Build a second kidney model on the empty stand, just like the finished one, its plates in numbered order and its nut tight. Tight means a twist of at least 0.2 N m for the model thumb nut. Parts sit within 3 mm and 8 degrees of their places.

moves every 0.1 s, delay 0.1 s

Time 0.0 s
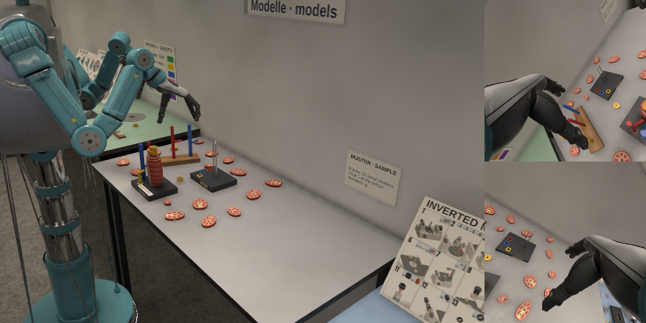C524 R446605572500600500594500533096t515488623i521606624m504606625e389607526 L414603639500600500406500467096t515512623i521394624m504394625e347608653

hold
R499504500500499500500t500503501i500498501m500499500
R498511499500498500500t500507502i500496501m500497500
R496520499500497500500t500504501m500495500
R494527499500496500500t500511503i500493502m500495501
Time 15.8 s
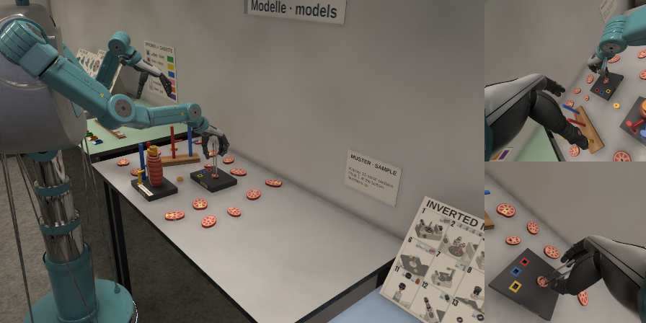C524 R472655619502600503582497557042t515518625i521575626m504575625e403594551 L414603640500600500405500468096t515512623i521395624m504394625e346608653

R500475500 L490501525500505500500t500495501i500503501e489499535
R499468501 L488500532500506500500t500498501m500502500e485496544
R499460500 L485500539500507500500t500496501i500504501e479496542
R500455497i500501500m500501500 L483500544500508500500i500503500m500503500
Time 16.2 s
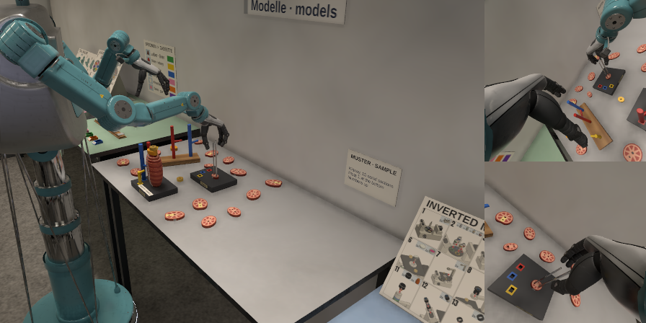C524 R472642619502600503582497557042t515518625i521575626m504575625e405593547 L409604653500600500403500476096t515509624i521398626m504396625e340607670

R499457488500501500500 L482501545500508500500t500497501i500501500m500501500
R499461478500502501500t500499500i500501500m500502500 L481502545500508500500t500490502i500505501m500503500
R499469468499504501500t500498500i500502500m500502500e506498473 L481502545500508500500t500498500i500502500m500505500
R499476462499505501500 L482501546500509500500t500495501i500505501m500503500
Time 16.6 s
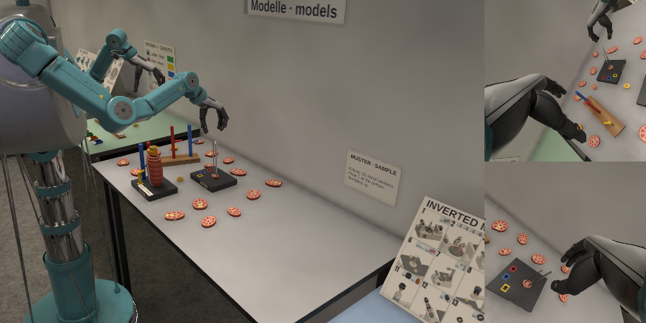C524 R472625610502600502584497555045t515517625i521577626m504577625e408592538 L401604672500600500401500488084t515501626i521403626m504400625e326606681

R500481458499505501500t500497500i500503500m500503500 L483501546500509501500t500505498i500499499m500502500
R502482457499505501500i500502500m500502500 L482501546500508501500t500500499i500502499m500505500
R502481457499505501500t500497500i500503500m500503500 L481500546500508500500e476491515
R501481457500505501500 L480500546500508500500t500497500i500504500m500505500e479491513
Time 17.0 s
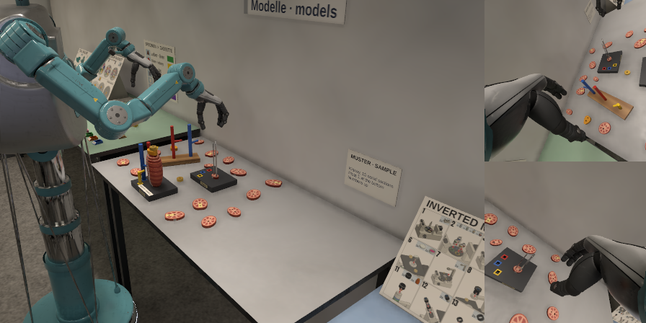C524 R472616592502600501588498548050t515514625i521580626m504580625e408592525 L393604692500600500400500501082t516502625i521405625m504405625e314602690

R501481457500505501500t501497500i500503500m500503500 L481501545500508500500t500496500m500503500e482490513
R501481457499505501500m500502500 L482501545501508500500t500495500i500504500e485488514
R501481458499504501500t500496500i500503500m500503500 L482501546501508500500t500483501i500512501m500506500e488487514
R500481459499505501500t500498500 L482502547501508501500t499498500i500503500m500505500e491486514
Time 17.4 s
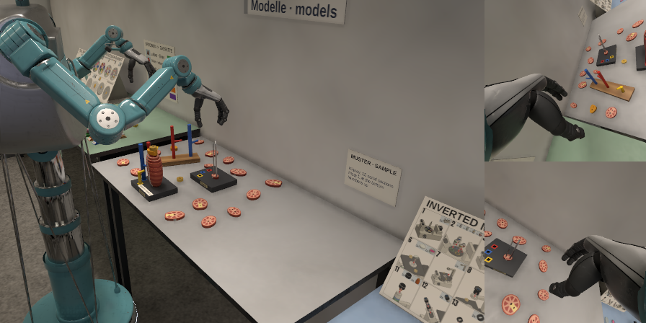C524 R472608574501600501591498542056t515511625i521583626m504583625e407590513 L385605711501600500401501513069t516494625i521412626m504409625e308597695

R499481459499505501500t500496500i500503500m500503500 L482502546500508501500m500501500
R499481460499505501500 L482502546500509500500t500497499i500503499m500502500
R499484464499504501500t500497500i500503500m500503500 L482502546501509500500t500502499i500501499m500502500
R499487470500503500500t500498500 L482502546501508500500t500498499i500503500m500504500
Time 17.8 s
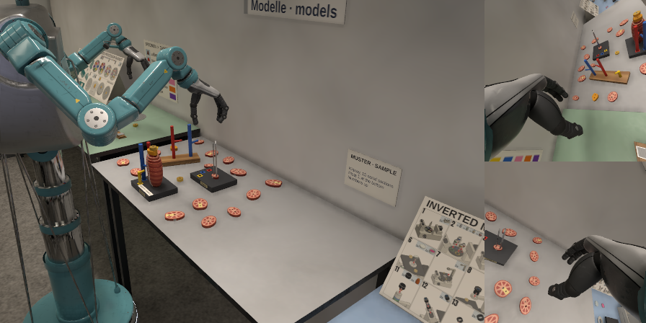C524 R471600557500600500593500536063t515508625i521586626m504586625e405587502 L377605731500600500404501526062t515491625i521416625m504413625e306590702

R500491477500502500500 L484502541501507501500t500496500i500504500
R501493484500502500500 L487502534501506501500t501490500i500508500m500504500
R501496492 L491501524500504500500t500498500i500501500m500501500
L494501515500502500500t500502500i500497500m500501500
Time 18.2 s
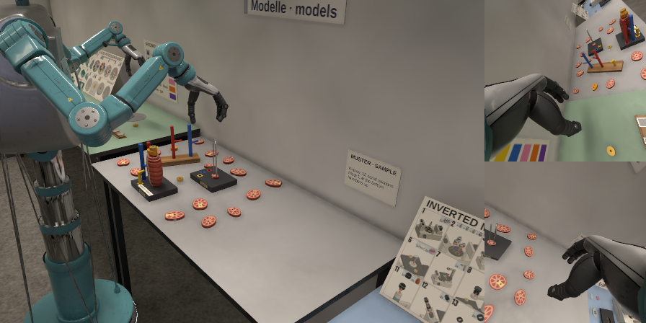C524 R471597550501600501594499533065t515507625i521587626m504587625e404585497 L372606746500600499406501535052t516486624i521421625m504417625e307583708

L497500508501501500500
hold
hold
L500500500
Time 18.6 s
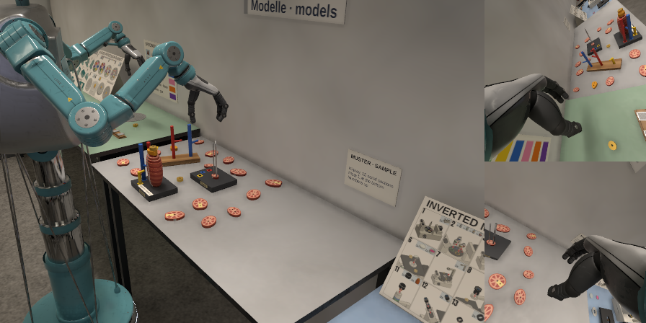C524 R472597550500600500594499533065t515507625i521587626m504587625e404585497 L371606748500600500407500536058t515490624i521417625m504417625e307581709

B500500499
B502499491
B506497476
R501501499 B510495459
B513494446
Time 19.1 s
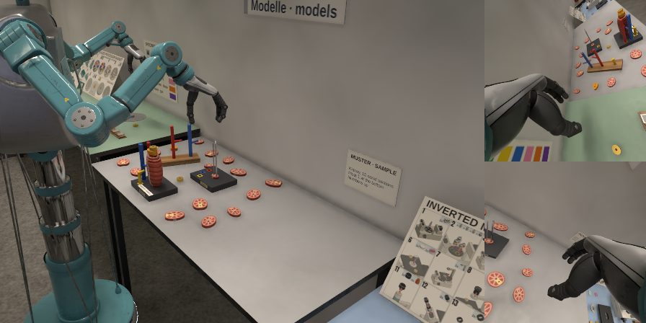C524 R471597543501600500596499528065t515507625i521587626m504587625e400585492 L380606745501600500408500540058t515490624i521417625m504417625e318581709

B515493438
B516493436
B515493439
B512494447
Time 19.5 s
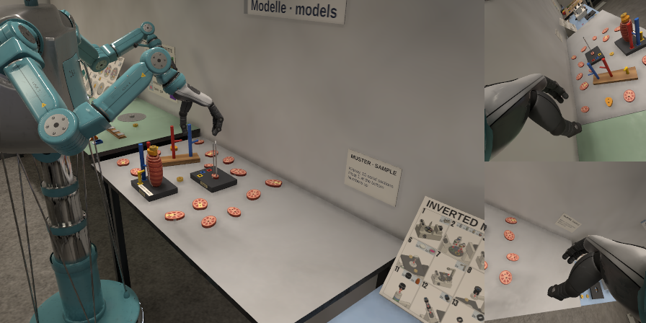C524 R469597518501600500599499512065t515507625i521587626m504587625e391585481 L413606733500600500416500555058t515490624i521417625m504417625e342581709

B509495460
B506497476
B502499491
hold
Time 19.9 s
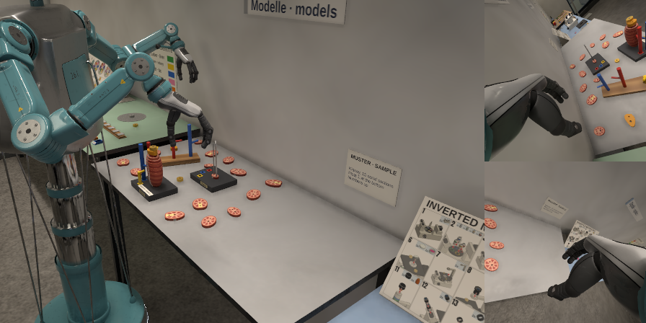C524 R464597499501600500600499499065t515507625i521587626m504587625e382585473 L436606719500600500424500565058t515490624i521417625m504417625e363581705

hold
hold
hold
hold
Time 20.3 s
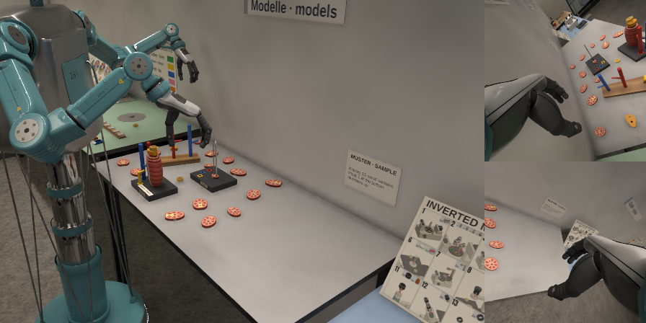C524 R463597500501600500600499499065t515507625i521587626m504587625e382585473 L436606720500600500424500565058t515490624i521417625m504417625e362581705

hold
hold
R500502500 L500502500
R500507500e500507500 L500507500e499506501
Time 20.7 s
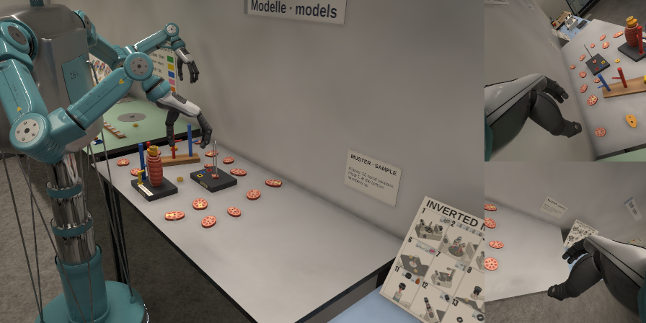C524 R463597500501600500600499499065t515507625i521587626m504587625e382585473 L436606720500600500424500565058t515490624i521417625m504417625e362582705

R500513500e501513499 L500513500e499512502
R500519500e501519499 L500519500e499518502
R501523500e500521499 L500523500e499520501
R500526500e499523499 L500526500e498521500
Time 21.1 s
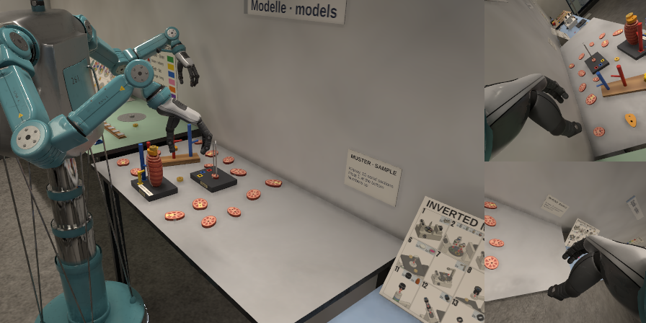C524 R463604500500600500600500499065t515507625i521587626m504587625e382592473 L436613720500600500424500565058t515490624i521417625m504417625e362588705

R500524500e500522499 L500523500e499521501
R500523500e501522499 L500522500e500521501
R500522500e501521499 L500522500e500521501
R500520500e502520499 L500521500e500520501
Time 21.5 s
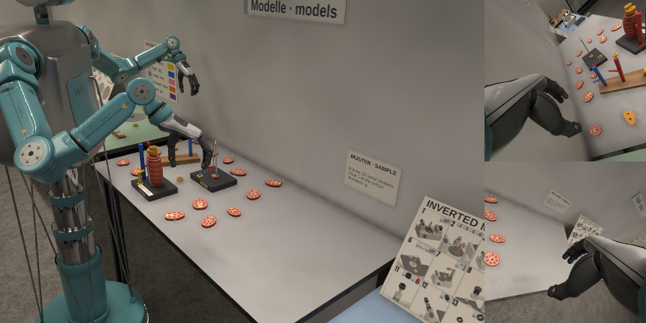C524 R463614500501600500600499499065t515507625i521587626m504587625e381602472 L436623720500600500424500565058t515490624i521417625m504417625e361598706

R500520500e502520499 L500520500e500520501
R500520500e502520499 L500519500e501520501
R500521500e502520498 L500520500e501520501
R500521500e502521498 L500521500e501521501
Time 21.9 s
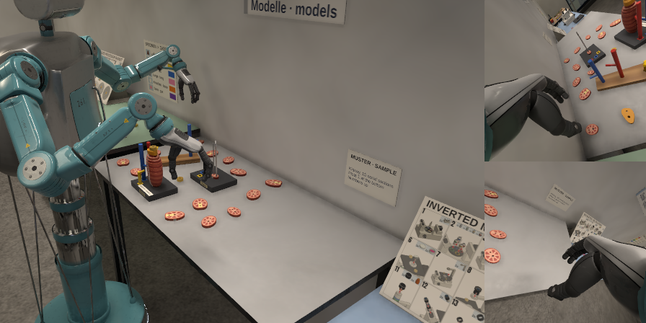C524 R464623500501600500600499499065t515507625i521587626m504587625e382611472 L436632720500600500424500565058t515490624i521417625m504417625e361606706

R500521500e502522499 L500522500e501521501
R500520500e502521499 L500521500e501521501
R500520500e502520498 L500520500e501520501
R500520500e502520498 L500520500e501520501
